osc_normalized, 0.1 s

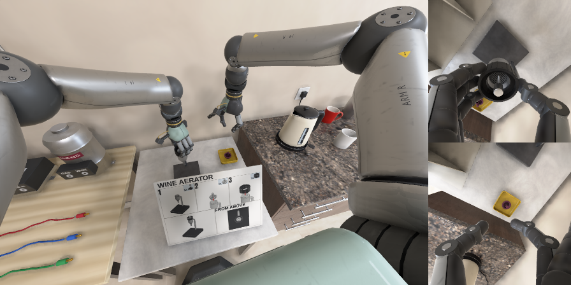R 602 -235 328, 4 3 -100, 86 50 4, 33, tips 0 -26 144, 23 103 129, 0 25 146, -23 103 129. L 604 -5 247, 0 1 -100, 84 55 0, 52, tips 0 33 144, 23 -28 146, 0 -36 147, -23 -27 146. Base. Camera 136 -25 734, 68 -20 -71, -29 -96 0

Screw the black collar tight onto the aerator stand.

[0.000, 0.000, 0.000, 0.000, 0.000, 0.000, 0.47, 0.000, 0.000, 0.000, 0.000, 0.000, 0.000, 0.000, 0.000, 0.000, 0.000, 0.000, 0.000, -0.003, 0.000, -0.003, -0.005, 0.003, -0.332, 0.41, 0.000, 0.000, 0.000, 0.000, 0.000, 0.000, 0.000, 0.000, 0.000, 0.000, 0.000, 0.000, 0.000, 0.000, 0.000]
